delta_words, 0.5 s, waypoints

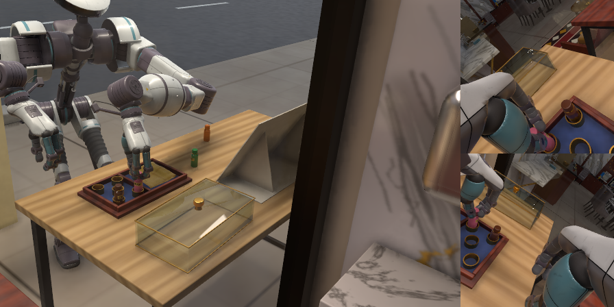R -478 640 1216, 0 100 0, 79 0 -61, 38, tips 21 29 153, 30 87 154, 5 87 154. L -237 710 1300, 0 100 0, -57 0 82, 7, tips 22 -42 153, 30 -66 154, 6 -74 155. Camera 803, 3 43 90, 100 -7 0

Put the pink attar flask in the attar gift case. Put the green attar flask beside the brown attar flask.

Rt500499500i500501500m500500500 L left 1 down 14 close 7t499493498i500500500m501507497
